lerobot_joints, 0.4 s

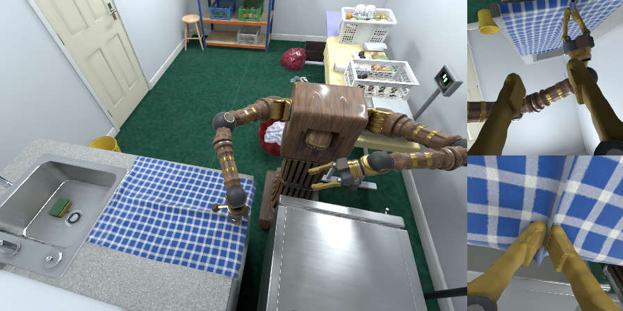R joints 117 37 50 75 -63 -75 -60, 561 -307 927, 0 0 -100, -100 6 0, 2. L joints 118 38 80 117 116 27 175, 418 -44 1109, 18 -85 -50, 98 20 1, 49. Torso joints 331. Camera 876 -213 1796, -58 -17 -79, -23 97 -4
{"right_j1.pos": 117.2, "right_j2.pos": 37.2, "right_j3.pos": 50.4, "right_j4.pos": 74.9, "right_j5.pos": -62.9, "right_j6.pos": -74.9, "right_j7.pos": -59.6, "right_grip.pos": 2, "left_j1.pos": 117.7, "left_j2.pos": 38.4, "left_j3.pos": 80.3, "left_j4.pos": 116.8, "left_j5.pos": 115.9, "left_j6.pos": 27.3, "left_j7.pos": 174.9, "left_grip.pos": 49, "t1.pos": 331.4}

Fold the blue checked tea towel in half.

{"right_j1.pos": 119.6, "right_j2.pos": 36.3, "right_j3.pos": 53.1, "right_j4.pos": 73.8, "right_j5.pos": -62.2, "right_j6.pos": -79.7, "right_j7.pos": -58.9, "right_grip.pos": 0, "left_j1.pos": 111.8, "left_j2.pos": 34.5, "left_j3.pos": 80.3, "left_j4.pos": 109.6, "left_j5.pos": 120.7, "left_j6.pos": 25.7, "left_j7.pos": 164.1, "left_grip.pos": 49, "t1.pos": 331.4}
